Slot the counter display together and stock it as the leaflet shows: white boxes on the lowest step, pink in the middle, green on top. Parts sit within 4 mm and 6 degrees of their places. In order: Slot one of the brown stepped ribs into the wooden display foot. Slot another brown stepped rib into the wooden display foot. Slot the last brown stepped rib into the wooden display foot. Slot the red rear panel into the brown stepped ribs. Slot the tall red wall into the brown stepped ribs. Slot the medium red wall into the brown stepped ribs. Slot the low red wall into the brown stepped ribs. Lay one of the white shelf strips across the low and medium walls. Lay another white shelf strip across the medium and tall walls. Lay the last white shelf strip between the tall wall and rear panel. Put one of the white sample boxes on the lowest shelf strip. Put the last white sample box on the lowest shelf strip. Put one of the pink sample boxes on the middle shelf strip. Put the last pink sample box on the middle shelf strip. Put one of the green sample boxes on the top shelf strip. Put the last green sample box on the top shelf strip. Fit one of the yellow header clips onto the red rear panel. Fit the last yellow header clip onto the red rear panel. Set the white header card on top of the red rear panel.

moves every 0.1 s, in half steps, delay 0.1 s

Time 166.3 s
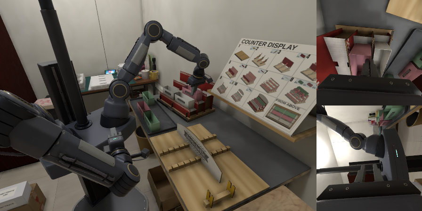C528 R456595381464500593500600500022e427536316 L557607491487596523414501448002e497511477

hold
hold
hold
hold
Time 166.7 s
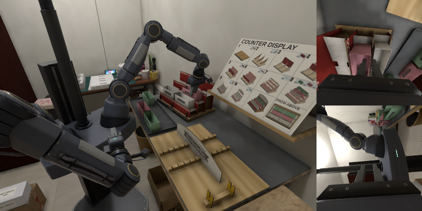C528 R456595381464500593500600500022e427536316 L557607491487596523414501448013e497511477

hold
hold
L498474500
L498452500
L496438501499492498500
